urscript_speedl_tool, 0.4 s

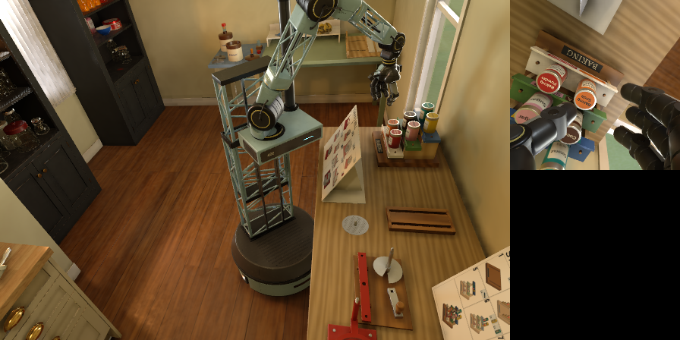R 537 799 1409, 5 100 3, -27 -2 96, 60, tips 0 -34 176, 30 39 178, 0 49 178, -30 36 178. Base. Camera 1084, -8 64 77, 99 12 0

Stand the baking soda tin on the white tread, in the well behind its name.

speedl(in_tool([0.026, 0.012, 0.006, 0.00, 0.00, 0.00]), a=5)
rq_move(155)
set_thumb([0.000, 0.000, 0.000])
set_index([0.000, 0.000, 0.000])
set_middle([0.000, 0.000, 0.000])
set_ring([0.000, 0.000, 0.000])
set_base([0.000, 0.000, 0.000])
